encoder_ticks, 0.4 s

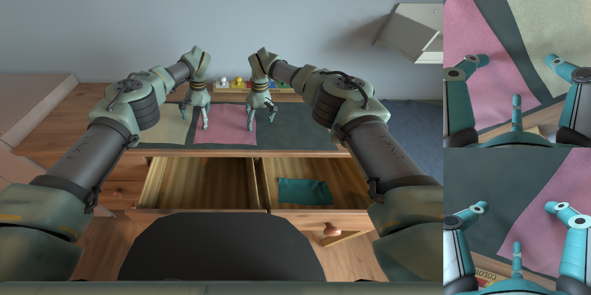R joints 88 10 -97 43 -122 104 94, 659 -148 898, 0 -8 -100, 5 100 -8, 99, tips 0 -58 147, 50 29 147, -50 29 147. L joints 87 0 -95 30 -126 105 84, 669 100 899, 1 9 -100, 4 100 9, 100, tips 0 58 146, 50 -29 147, -50 -29 147. Torso joints 360. Base. Head 0 50. Camera 105 0 1389, 63 0 -77, 0 -100 0
3050,2165,941,2542,655,3227,3113,99,0,-58,147,50,29,147,-50,29,147,3036,2051,973,2385,617,3246,3009,100,0,58,146,50,-29,147,-50,-29,147,360,0,0,2048,2048,2622

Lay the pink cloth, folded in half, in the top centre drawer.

3038,2161,942,2532,654,3216,3113,99,0,-57,147,50,29,147,-50,29,147,3025,2043,974,2364,618,3234,3003,100,0,58,146,50,-29,147,-50,-29,147,360,0,0,2048,2048,2622
